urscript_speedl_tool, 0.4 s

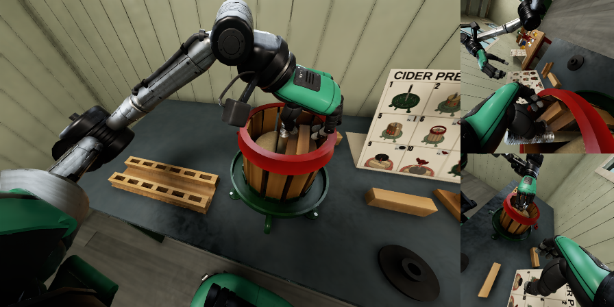R 426 131 241, 0 100 0, -87 0 50, 65, tips 15 6 124, 21 87 126, 4 87 126, -13 87 122, -27 89 109. L 137 215 248, 22 93 29, -94 12 32, 25, tips 14 -22 124, 24 -62 125, 7 -62 125, -10 -42 56, -21 -41 51. Base. Camera 468, -7 74 67, 100 9 0

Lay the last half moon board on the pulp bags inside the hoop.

speedl(in_tool([0.000, 0.000, 0.000, 0.00, 0.00, 0.00]), a=5) # right
rq_move(83) # right
set_thumb([0.000, 0.000, 0.000]) # right
set_index([0.000, 0.000, 0.000]) # right
set_middle([0.000, 0.000, 0.000]) # right
set_ring([0.000, 0.000, 0.000]) # right
set_little([0.000, 0.000, 0.000]) # right
speedl(in_tool([-0.029, -0.013, -0.142, 0.00, 0.00, 0.00]), a=5) # left
rq_move(186) # left
set_thumb([0.000, 0.000, 0.000]) # left
set_index([0.000, 0.000, 0.000]) # left
set_middle([0.000, 0.000, 0.000]) # left
set_ring([0.000, 0.000, 0.000]) # left
set_little([0.000, 0.000, 0.000]) # left
set_base([0.000, 0.000, 0.000])
